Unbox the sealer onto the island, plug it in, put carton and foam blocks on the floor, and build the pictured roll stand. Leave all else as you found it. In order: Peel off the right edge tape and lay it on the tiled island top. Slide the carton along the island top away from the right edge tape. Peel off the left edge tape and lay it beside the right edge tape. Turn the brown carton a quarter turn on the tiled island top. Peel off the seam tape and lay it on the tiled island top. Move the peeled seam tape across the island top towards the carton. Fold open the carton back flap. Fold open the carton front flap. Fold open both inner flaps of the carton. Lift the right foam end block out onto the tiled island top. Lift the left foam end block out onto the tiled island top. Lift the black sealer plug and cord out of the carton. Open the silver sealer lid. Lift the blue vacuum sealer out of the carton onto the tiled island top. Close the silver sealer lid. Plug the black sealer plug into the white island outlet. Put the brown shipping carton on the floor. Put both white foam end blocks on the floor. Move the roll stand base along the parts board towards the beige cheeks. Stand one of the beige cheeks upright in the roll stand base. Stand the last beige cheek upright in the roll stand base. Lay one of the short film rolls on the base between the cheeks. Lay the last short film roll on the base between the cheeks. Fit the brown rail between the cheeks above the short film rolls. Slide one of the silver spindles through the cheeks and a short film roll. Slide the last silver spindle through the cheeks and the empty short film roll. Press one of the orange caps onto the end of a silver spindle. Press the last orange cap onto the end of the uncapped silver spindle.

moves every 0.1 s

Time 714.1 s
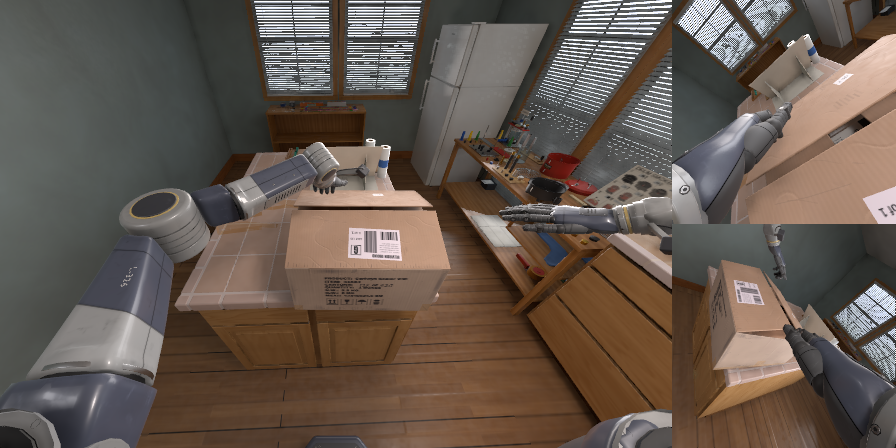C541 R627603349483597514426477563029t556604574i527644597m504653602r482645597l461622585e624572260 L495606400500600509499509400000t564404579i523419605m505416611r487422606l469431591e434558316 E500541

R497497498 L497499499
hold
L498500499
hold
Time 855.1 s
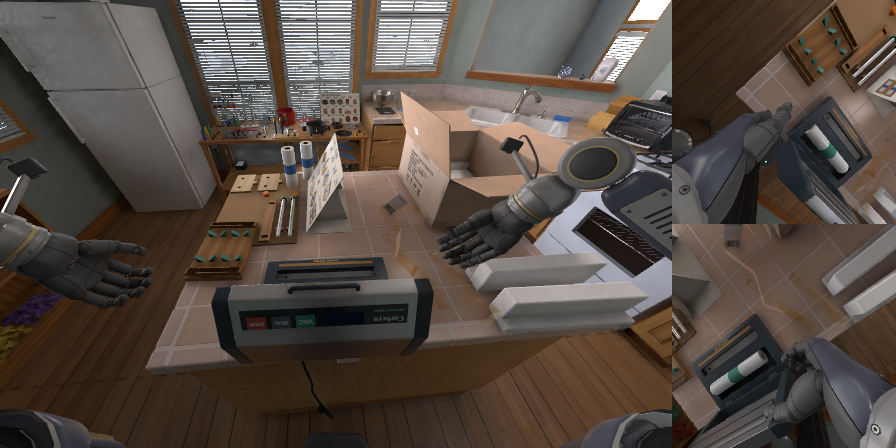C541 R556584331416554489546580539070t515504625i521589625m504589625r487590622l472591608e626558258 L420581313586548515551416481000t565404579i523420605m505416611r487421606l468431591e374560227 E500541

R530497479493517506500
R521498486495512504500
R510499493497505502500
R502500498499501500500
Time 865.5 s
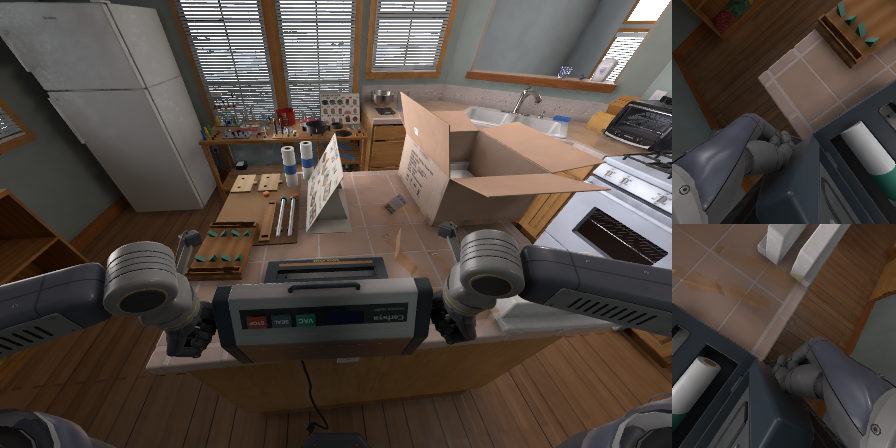C541 R544615307444583506583555507000t535569600i521543564m506540564r490537559l478538555e620551273 L446615302555583511583445501000t534431600i521457563m506460564r490462559l478462554e375550259 E500541

R487501523t499497501e487507527 L510501524t500503502
R487502533t499494502 L509502534e512494537
R487504539 L509504539
R486508540t499495502 L509508541t499504501
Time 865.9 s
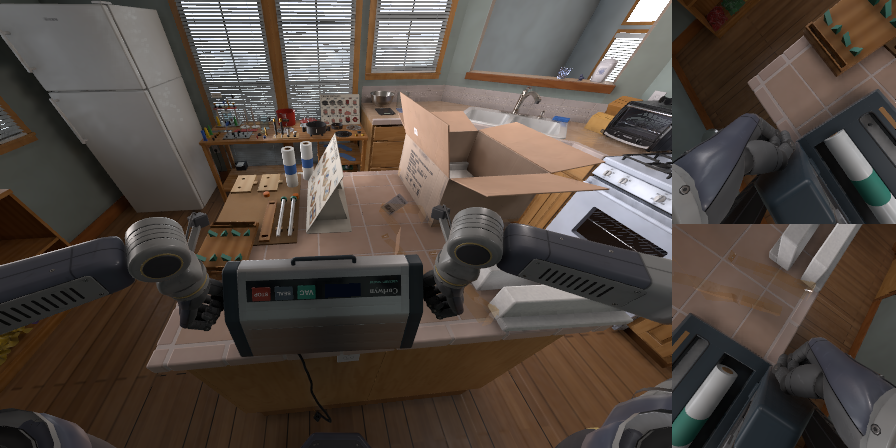C541 R543615321442581506582557507000t535569599i521543563m506540564r490537559l478538555e618555280 L445615316556582512582443501000t535431600i521457564m506460564r490462559l478462554e376551266 E500541

R486511538t499494503 L509511540
R486514535 L509514536
R486516532t498493504e476502532 L510516533t499505503e517503537
R485518530e476503531 L510519531t499506503e519503536
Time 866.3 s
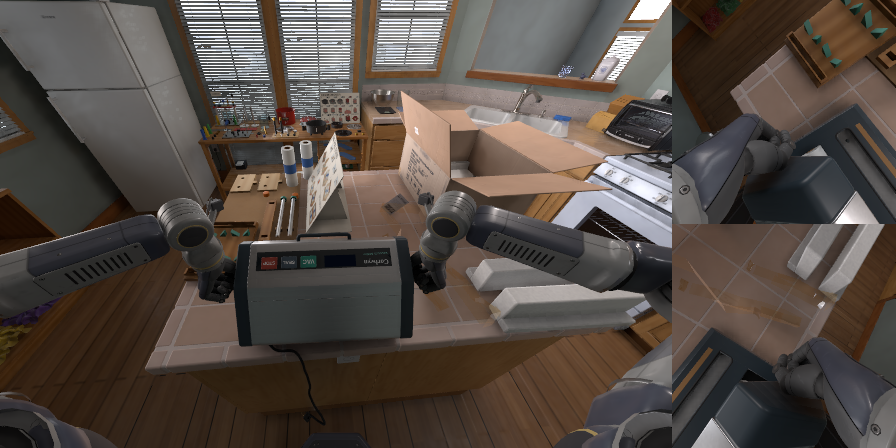C541 R543620337442581506582557506000t535569599i521543563m506540564r490537559l478538555e613558287 L445620332557582511582443501000t535431599i521457563m506460564r490462559l478462554e380554275 E500541

R485521529t498492505e476508529 L510522531t498507504
R485523527e475509528 L511524529
R485523523t498491505e477508525 L511523525t498508504
R484521518t499491505 L512521519t499509505
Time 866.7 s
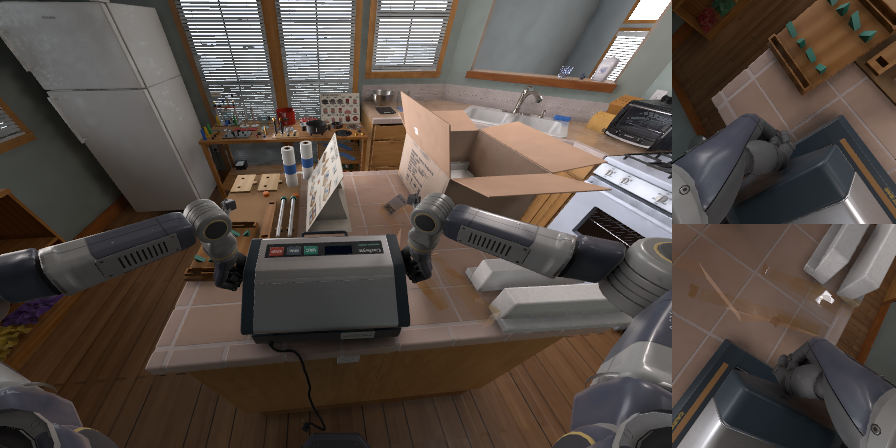C541 R542630349442581506582557506000t534569600i521543563m506540564r490537559l478538555e607563294 L444630345557582511582443502000t534431599i521457563m506460564r490462559l478462554e384559284 E500541

R484519513t499490506 L513519514t499509505
R484517510t499489506 L513517511t499510505
R484514507t499489506 L514514509t499511506
R484509504t499488506 L514510505t499511506
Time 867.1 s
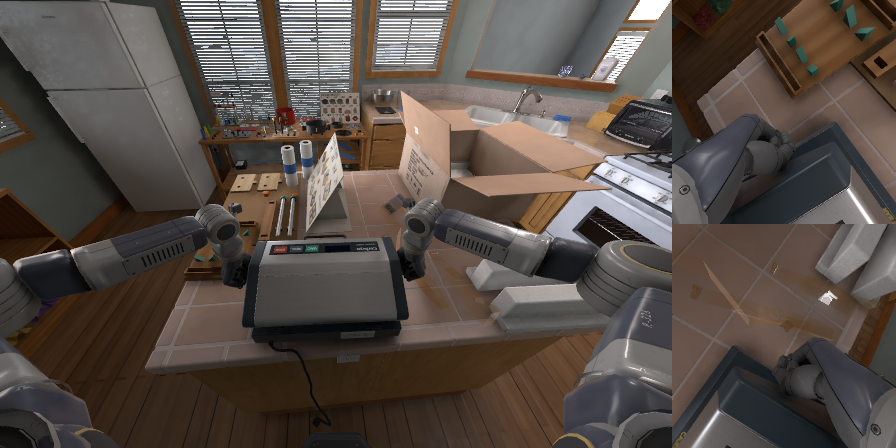C541 R542637355442581506582558506000t534568600i521543563m506540564r490537559l478538555e604567297 L443637350556582511582443502000t534432600i521458563m506460564r490462559l478462554e387564287 E500541

R484506501t499488506 L514506502t499511506
R484505500t500487506 L515505501t499511506
R484505499t500487507 L515505501t499511506
R483505499 L515506501
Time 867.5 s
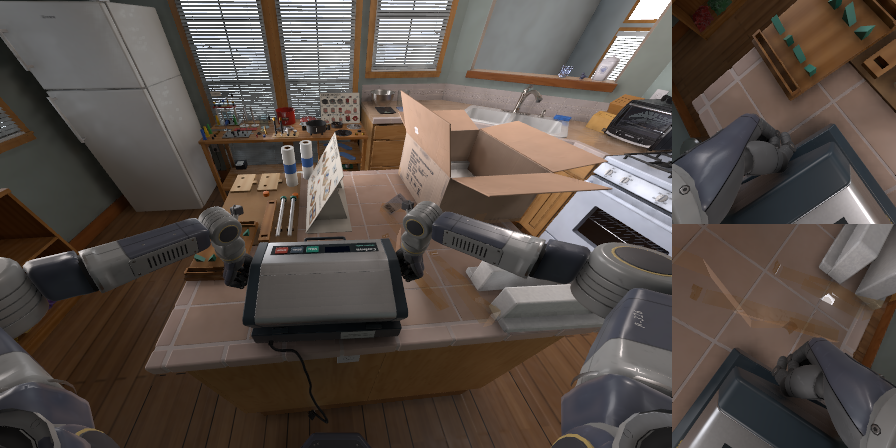C541 R542640356442581506582558506000t534566601i521542563m506540564r490537559l478538555e604569297 L443639352557582512582443501000t534434601i521458563m506460564r490462559l478462554e387566288 E500541

R483505499 L515506500t499511507
R483505499 L515505500
R483505498 L515505500
R483505498 L515506500
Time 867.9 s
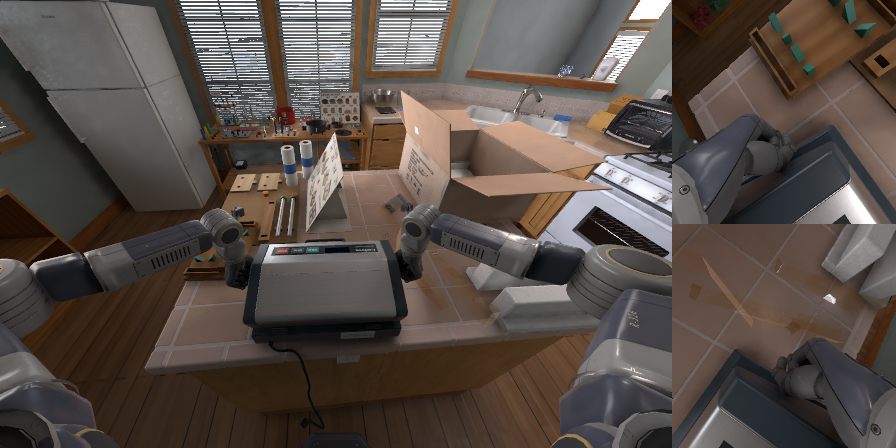C541 R542641357442581506581558506000t534566601i521542563m506540564r490537559l478538555e603570297 L443641352557582512582443501000t534434602i521458563m506460564r490462559l478462554e388567288 E500541

R483505498 L515506499
R483505498e484496514 L515506499
R483505498 L515506499
R483505498 L515506499t500510505
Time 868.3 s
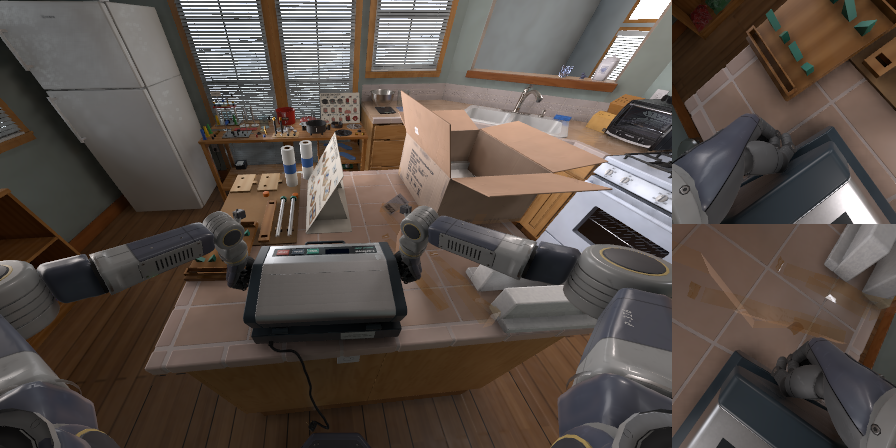C541 R542644358442581506582558506000t534566602i521542563m506540564r490537559l478538555e602571298 L443644353557582512582443502000t534435602i521458563m506460564r490462559l478462554e388568288 E500541

R483506498 L515506499
R483505498 L515506499t499510504
R483505498 L515506500e512497515
R483505498 L515506500
